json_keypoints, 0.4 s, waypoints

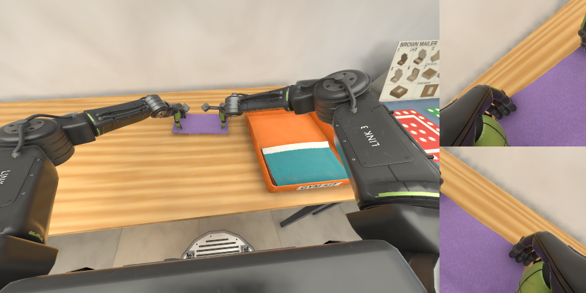R 652 -69 23, 12 8 -99, 99 -3 11, 59, tips 15 7 124, 21 81 125, 4 81 126, -13 82 122, -27 84 109. L 667 134 23, 9 -9 -99, -98 16 -11, 59, tips 16 -8 124, 21 -81 125, 4 -82 125, -13 -82 121, -28 -84 109. Base. Head -5 52. Camera 98 -6 526, 61 -5 -79, -9 -100 0
{"right": {"points": [637.7, -78.3, 142.0, 612.5, -67.5, 18.7, 690.8, -70.0, 27.7], "thumb": [15.3, 7.3, 124.2], "index": [21.3, 81.2, 125.4], "middle": [3.9, 81.2, 125.6], "ring": [-12.5, 82.2, 121.7], "little": [-27.4, 84.4, 109.5]}, "left": {"points": [655.3, 145.0, 141.6, 628.0, 140.0, 18.5, 705.2, 127.7, 27.0], "thumb": [15.8, -7.7, 124.2], "index": [21.2, -81.2, 125.4], "middle": [4.0, -81.5, 125.0], "ring": [-12.7, -82.0, 121.5], "little": [-27.9, -84.1, 109.2]}, "base": [0.0, 0.0, 0.000], "head": [-0.089, 0.906]}

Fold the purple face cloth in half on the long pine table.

{"right": {"points": [642.7, -78.8, 139.5, 610.6, -67.9, 15.9, 700.3, -70.7, 25.2], "thumb": [14.2, 0.9, 124.2], "index": [21.3, 86.4, 125.4], "middle": [3.9, 86.3, 125.5], "ring": [-12.6, 86.9, 121.7], "little": [-27.5, 89.0, 109.4]}, "left": {"points": [660.1, 144.3, 138.3, 625.3, 140.9, 14.8, 715.1, 126.6, 23.7], "thumb": [14.3, -0.6, 124.2], "index": [21.2, -86.4, 125.4], "middle": [4.0, -86.7, 125.0], "ring": [-12.7, -87.2, 121.5], "little": [-27.8, -89.3, 109.1]}}
